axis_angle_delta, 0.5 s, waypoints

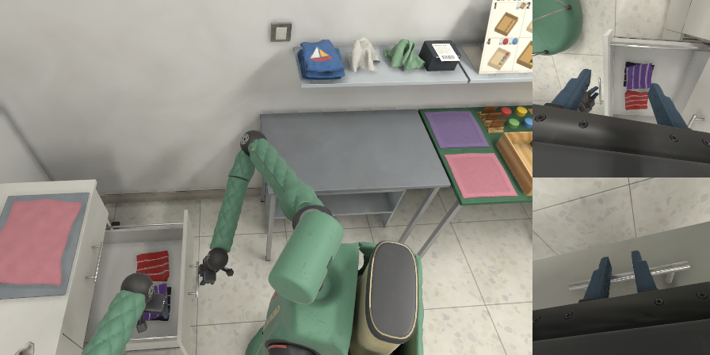R 505 -202 456, 36 12 -93, -31 95 0, 29. L 538 92 837, 0 0 -100, 99 14 0, 80. Base. Camera 121 430 2120, 11 -60 -79, -97 -23 3

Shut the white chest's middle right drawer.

right position: 1.1 0.4 -0.2; rotation: -0.24 -0.76 -0.60 0.1
left position: 0.0 0.0 0.0; rotation: -0.21 -0.75 0.63 0.2
base: 0.0 0.0 0.0
